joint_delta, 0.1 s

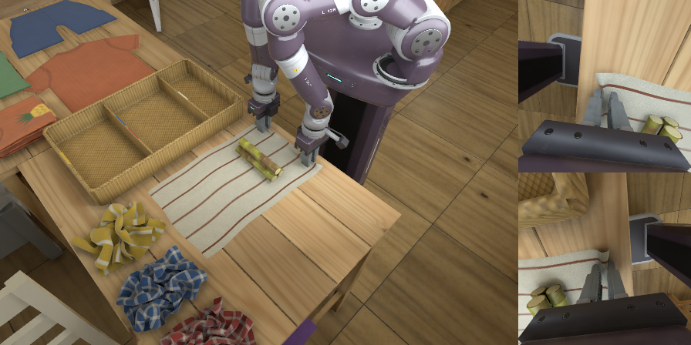R joints -25 19 84 93 1 -17 -66, 206 -122 13, 1 0 -100, -100 0 -1, 15. L joints -38 53 35 120 1 -30 -52, 207 74 13, 1 0 -100, 100 0 1, 16. Torso joints 803. Base. Camera 778 462 831, -42 -44 -79, -72 69 -1

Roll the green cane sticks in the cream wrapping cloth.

R502502498497499503499498 L504501498498500505496499 B500500500
